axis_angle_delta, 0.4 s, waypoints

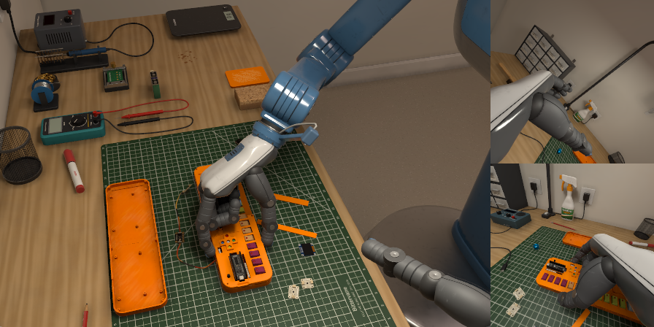R 704 159 34, 2 46 -89, 100 -1 2, 57, tips 21 12 177, 21 118 178, 9 62 100, -14 57 89, -30 56 81. L 656 472 297, 70 -70 -16, -70 -71 3, 136, tips 21 15 175, 30 -148 177, 6 -149 178, -18 -150 173, -40 -147 146. Camera 831 714 764, -18 -71 -68, -97 25 0

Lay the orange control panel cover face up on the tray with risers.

right position: 0.0 -0.1 3.1; rotation: -0.72 0.29 0.63 0.1; gripper: 4.2; thumb: 0.0 1.4 0.0; index: 0.1 -1.4 -0.1; middle: 0.1 0.0 -0.7; ring: 0.0 0.1 -0.7; little: 0.0 0.2 -0.6
left position: 0.0 0.0 0.0; rotation: 0.73 -0.68 0.06 0.1
